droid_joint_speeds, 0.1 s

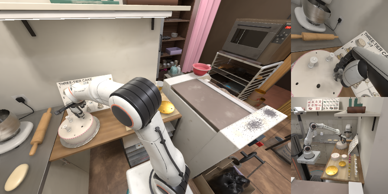R joints -36 19 97 -8 30 -7, 597 413 1032, 1 1 -100, 82 58 1, 4, tips 21 50 176, 34 74 179, 8 78 177, -15 61 79, -31 59 72. Torso joints 525. Base. Camera 20 129 1599, 70 -26 -66, -35 -94 0

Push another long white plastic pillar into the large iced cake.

[0.00, 0.00, 0.00, 0.00, 0.00, 0.00, 1.00, -0.010, -0.020, 0.004, 0.000, 0.000, 0.000, 0.000, 0.000, 0.000, 0.000, 0.000, 0.000, 0.000, 0.000, 0.000, 0.000, 0.000, 0.000, 0.00]
